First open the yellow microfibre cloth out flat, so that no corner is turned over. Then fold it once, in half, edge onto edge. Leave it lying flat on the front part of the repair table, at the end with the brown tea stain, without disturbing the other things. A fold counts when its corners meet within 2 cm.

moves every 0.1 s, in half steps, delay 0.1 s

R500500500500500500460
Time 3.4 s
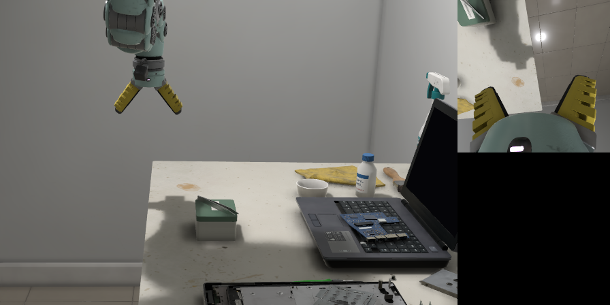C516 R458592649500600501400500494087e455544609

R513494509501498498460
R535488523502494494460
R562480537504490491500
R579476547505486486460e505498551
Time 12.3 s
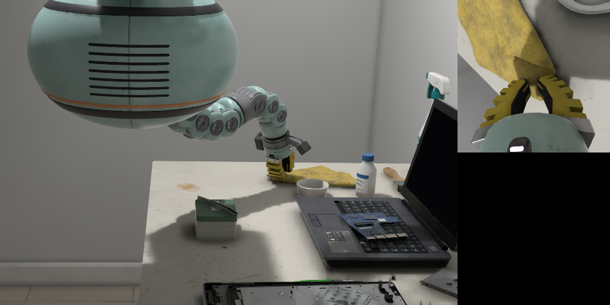C516 R538639698522591536453542422013e498596652

R402508461478474514500
R402508461476478512500
R408508463479482509500
R429508471483488507500e458508497
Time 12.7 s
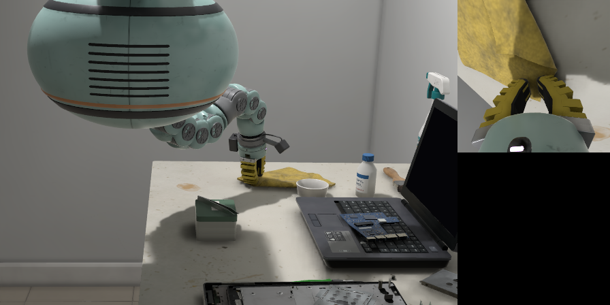C516 R516640690509597523466525409013e486599647

R455506480488494506500
R471504486491496506500
R472504487492496504500
R472504487493496503500
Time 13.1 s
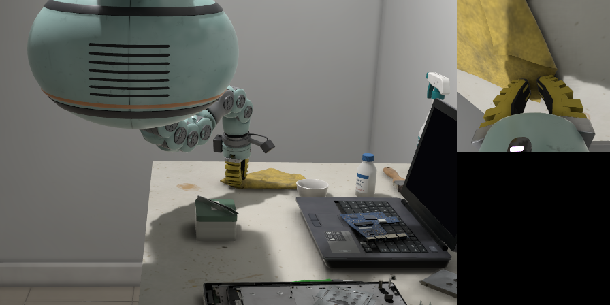C516 R510640687506598518469519407013e482600647

R473504493e470502508
R471504492493498503500e447494526
R453504483489494505500e424486534
R427504472484492506500e407480529
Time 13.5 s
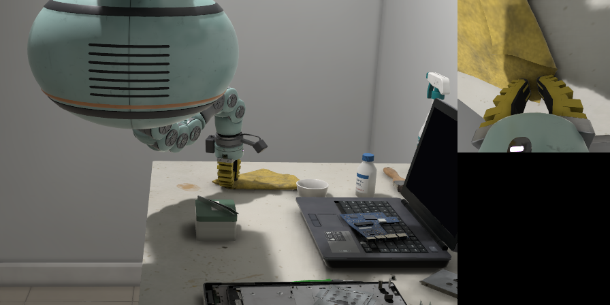C516 R505640685505599514470515406013e476600649

R414506465481492506500e407478519
R419506466479494505500e419478510
R444504475485496504500e445484505
R472504487
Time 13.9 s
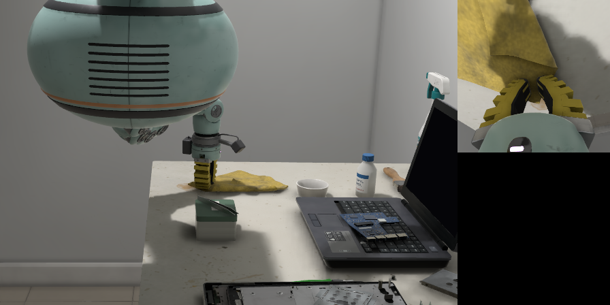C516 R488641678500600501474502403013e456595653

hold
hold
R504476501498500499524
R514452505498496499500
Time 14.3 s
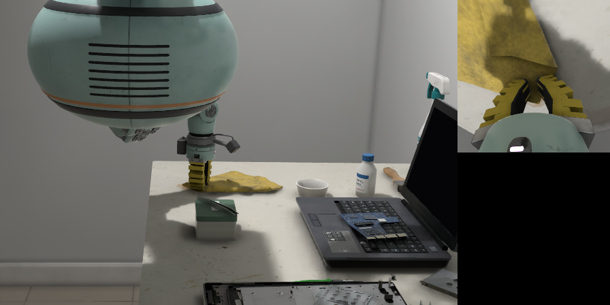C516 R488640678500600500474500403013e455594654

R537446514500478500500
R559460520500456500500e542452545
R578486522500444500500e568468536
R580508523500446500500e575486522
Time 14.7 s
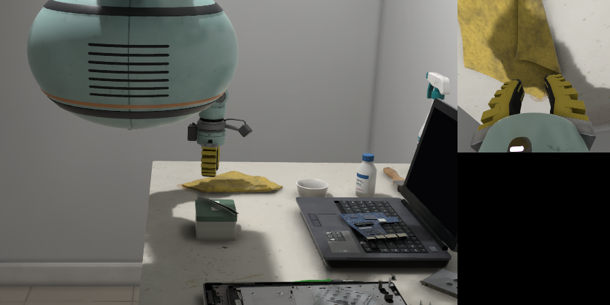C516 R496632680500600500493500400039e458586660

R554532514500464500500e554508504
R524544505
R500534500
R497516500
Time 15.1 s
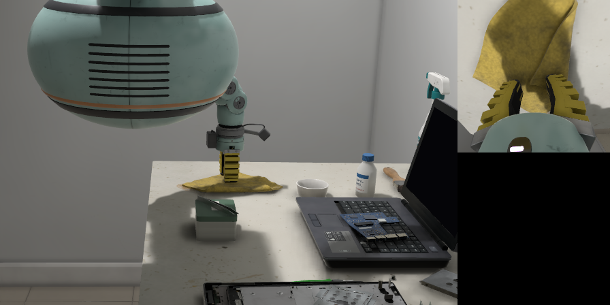C516 R505638683500600499514499401039e470586663

hold
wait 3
R500500500500500500460
hold
hold
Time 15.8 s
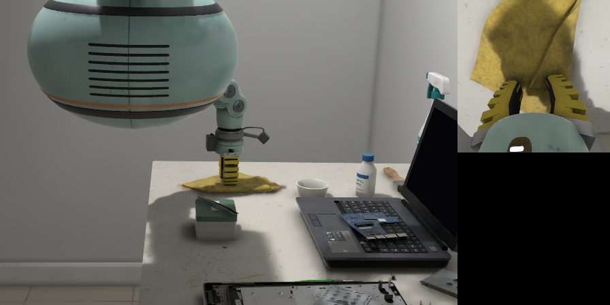C516 R505639683500600500514500401039e469587662

hold
hold
hold
hold
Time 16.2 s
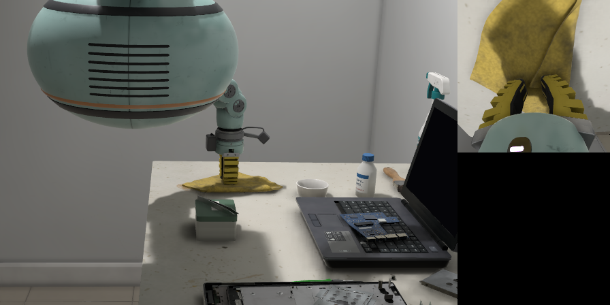C516 R505639683500600500514500401017e469587662

hold
hold
hold
hold
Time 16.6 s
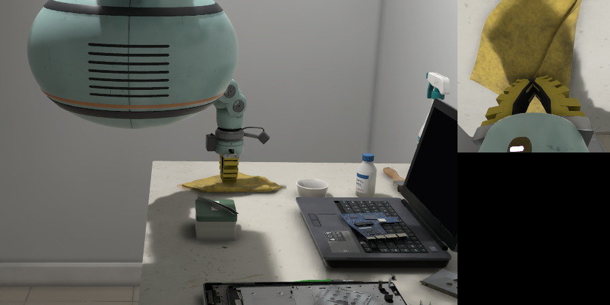C516 R505639683500600500514500401000e469587662

hold
R502480494497500498500
R503460485493500493500e481476509
R504444474491504489500e473468510
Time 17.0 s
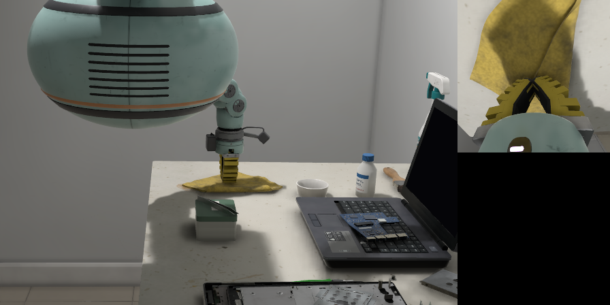C516 R505638683501600499514499401000e469587662

R502446460489508487500e471474506
R505452445487514483500e467480501
R508464434486518482500e466486495
R510486428489520485500e475498487
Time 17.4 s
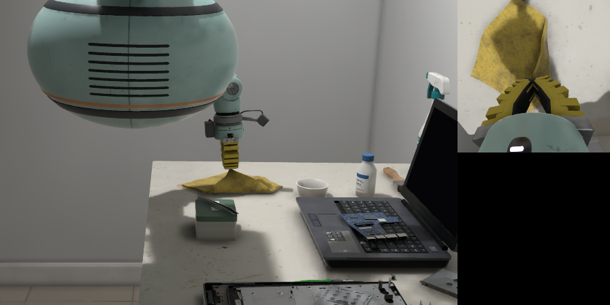C516 R506628675509599493508492401000e463582664

R508506427494518491500
R509530430499518494500
R507546439500516497500
R508550441501514498500
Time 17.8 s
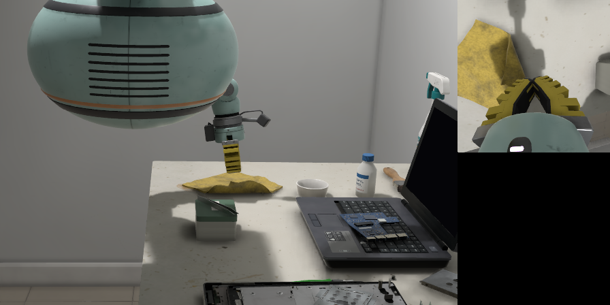C516 R507629659515598487493488401000e460584658

R509544440501510498500
R508534441
R507524446
R505512466
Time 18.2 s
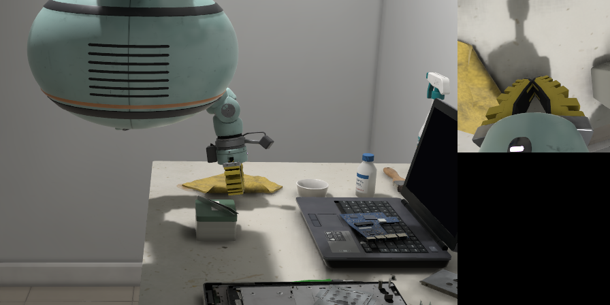C516 R509637649515598487487488402000e460588653

hold
hold
hold
hold
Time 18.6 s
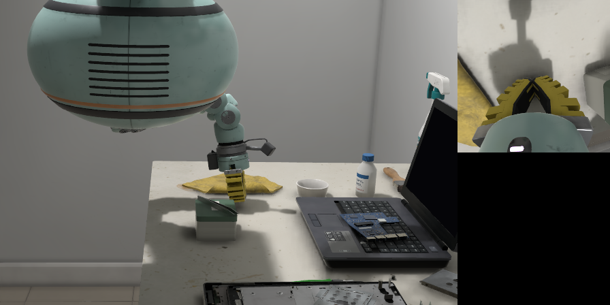C516 R510638645516598487487489401000e460590651

R500500500500500500528
R500498500
R500496500
R500492500
R500474500
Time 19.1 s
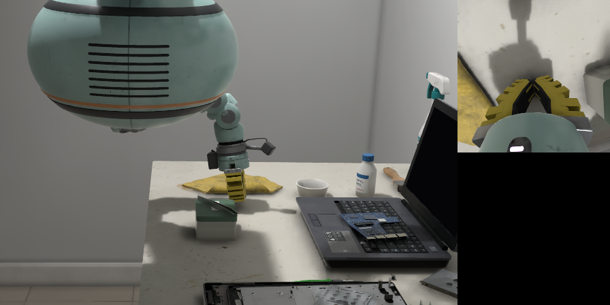C516 R509638645516598487487489401009e460590651

R502456504499502502500e512498504
R510454527502512501500e521480525
R519464556505522504500e532462545
R526476580511530505500e541454552
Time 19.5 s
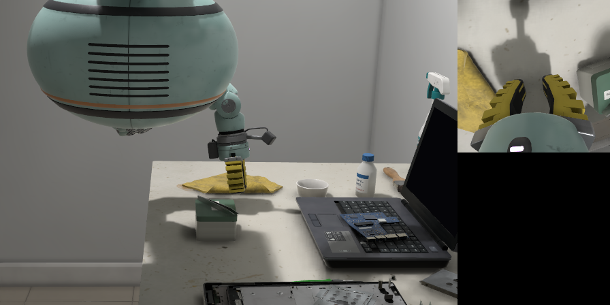C516 R510631646515598486485489402029e462588653

R531486591511534505500e548464542
R531492597513538507500e555476533
R532494602513540507500e566486525
R533498608514542508500e573496518
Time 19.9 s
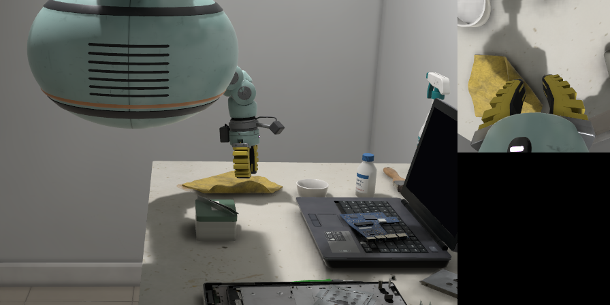C516 R516628666507599491460495408029e474580663

R533500605514542508500
R528502591513538507500
R522500572511530505500
R511500543508518503500
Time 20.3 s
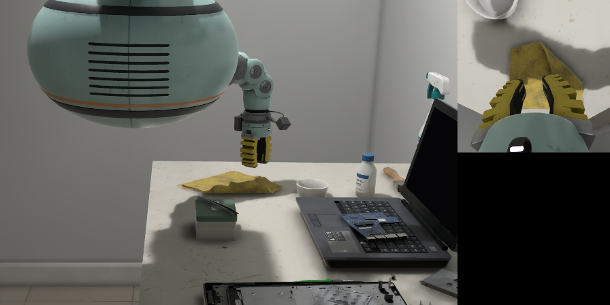C516 R522628684502600497439498420029e486579665

hold
hold
R500502500502500501500
hold
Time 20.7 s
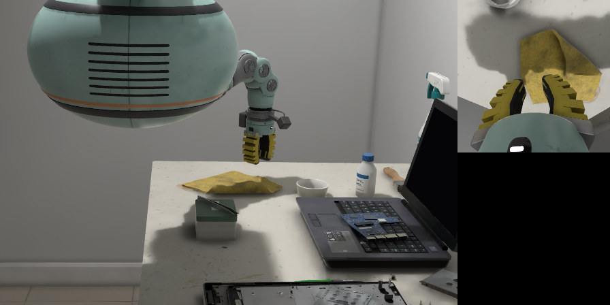C516 R523628690500600500433500425029e491577665

hold
hold
R482504487500490500511
R466506475500480500500
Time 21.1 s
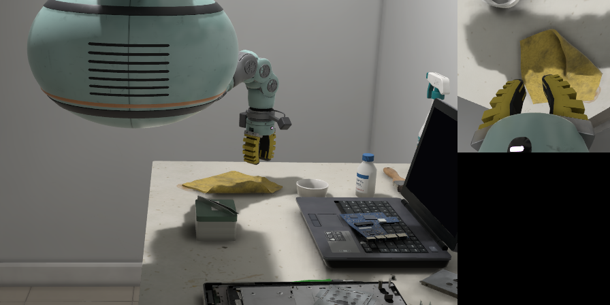C516 R523628690500600500434500425029e490578665

R458512470500462500500
R463514473500448500500
R467514474500438500500
R461516472499438502500
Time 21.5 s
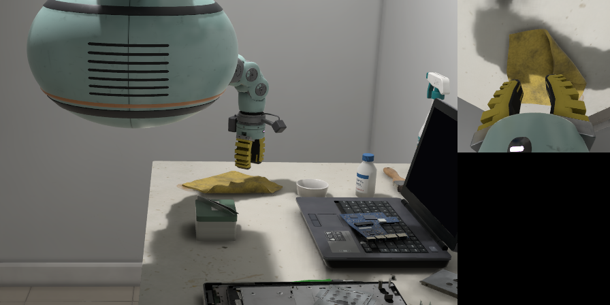C516 R516630684500600501457501410042e479581664

R455522467500440500500
R453532466498448499500
R469538475498466499500
R487540491
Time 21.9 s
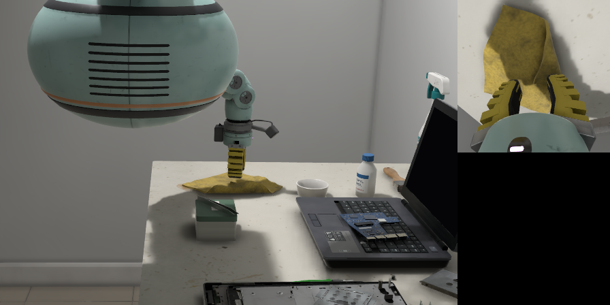C516 R507635677500600500494500400042e469585661

R500526500
hold
hold
hold
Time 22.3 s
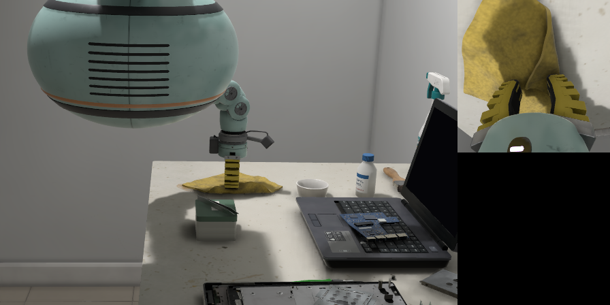C516 R507639677500600500497500400042e469587660

R500500500500500500460
R500500500500500500460
R500500500500500500460
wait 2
R500500500500500500464
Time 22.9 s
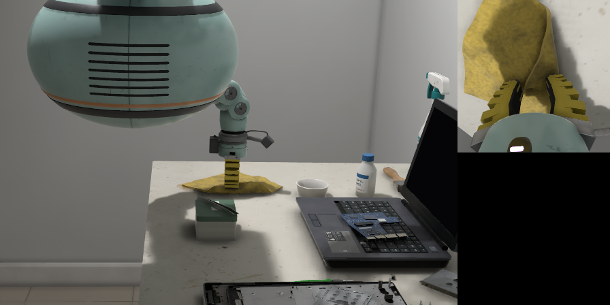C516 R507639677500600500497500400032e469587660

hold
hold
hold
hold
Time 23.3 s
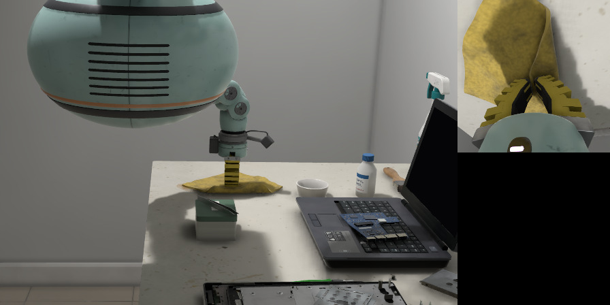C516 R507639677500600500497500400001e469587660

hold
hold
hold
hold
R501478491496500495500e490486507
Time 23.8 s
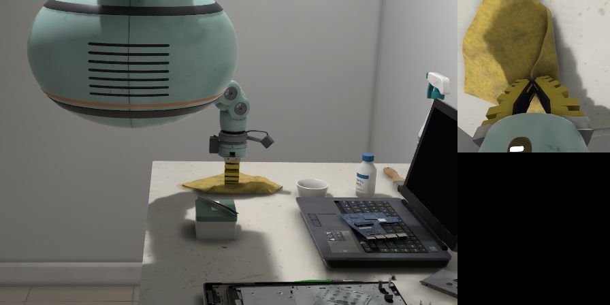C516 R507639677500600500497500400000e469587660

R502458477491500489500
R500448458484500481500
R502458442479500478500e458492497
R501484430483500483500e464504484
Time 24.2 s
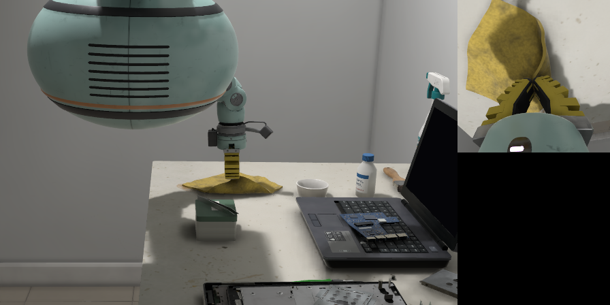C516 R507631671509599493496494400000e463584661

R502512425489500492500e475516472
R504536426e486524465
R505546432497500498500
R504536436
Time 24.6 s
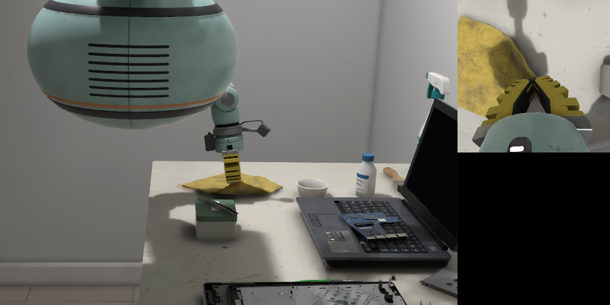C516 R507635657515598487496487401000e459588655

R502522440
R502508462
hold
hold
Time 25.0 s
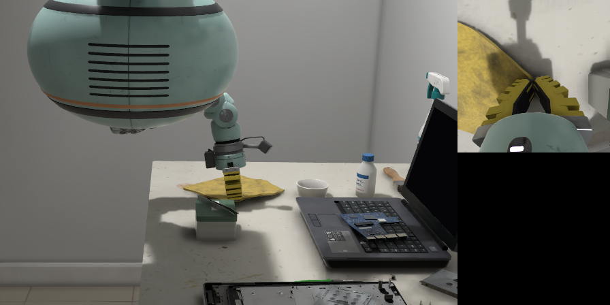C516 R508639647516598487496487401000e459591651

hold
hold
R498498499500500500528
hold
R500496500
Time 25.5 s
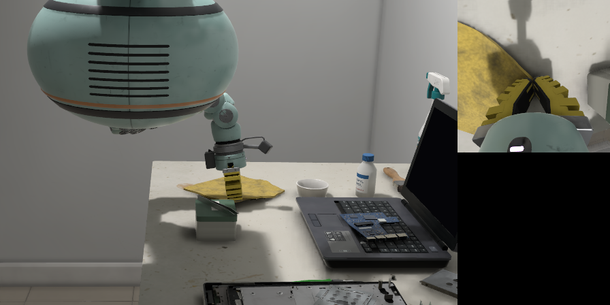C516 R508638647516598486496487401000e459591651

R501494498e505506496
R501474498499500502500e509508494
R502456501499502502500e517506497
R510454527503512502500e525484523
